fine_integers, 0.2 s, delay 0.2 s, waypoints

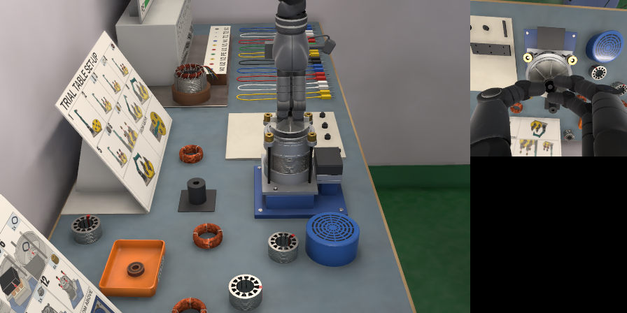R 668 -189 201, 0 0 -100, -34 94 0, 6, tips 0 -16 157, 15 17 160, -15 8 157. Base. Camera 383 782 727, 33 -78 -53, -93 -37 -3
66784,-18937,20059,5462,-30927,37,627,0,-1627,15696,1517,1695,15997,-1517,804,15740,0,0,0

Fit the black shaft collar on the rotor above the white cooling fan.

66774,-18892,20053,5593,-30877,-34,1736,0,-2309,15714,1517,2336,15955,-1517,1718,15737,8,-3,1
